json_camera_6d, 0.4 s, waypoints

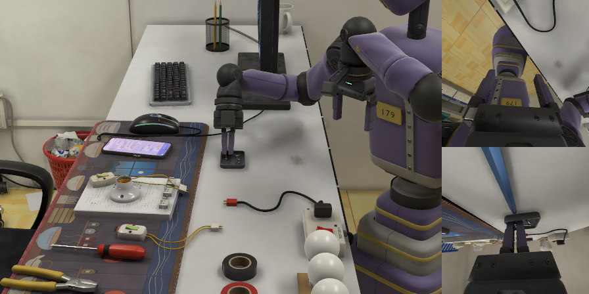R 16 8 1747, -3 99 -11, 100 2 -7, 4. L 264 -56 1474, 2 89 45, -68 -31 66, 68. Camera 784, -1 -90 -43
{"right": {"position": [0.016, 0.008, 1.747], "rotation": [0.063, 0.110, 0.992, 0.998, 0.023, -0.066], "gripper": 0.004}, "left": {"position": [0.264, -0.056, 1.474], "rotation": [-0.731, 0.319, -0.603, -0.682, -0.313, 0.661], "gripper": 0.068}}

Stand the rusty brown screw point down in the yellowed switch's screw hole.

{"right": {"position": [0.016, 0.003, 1.744], "rotation": [0.063, 0.110, 0.992, 0.998, 0.024, -0.066], "gripper": 0.000}, "left": {"position": [0.264, -0.056, 1.474], "rotation": [-0.731, 0.319, -0.603, -0.682, -0.313, 0.661], "gripper": 0.068}}
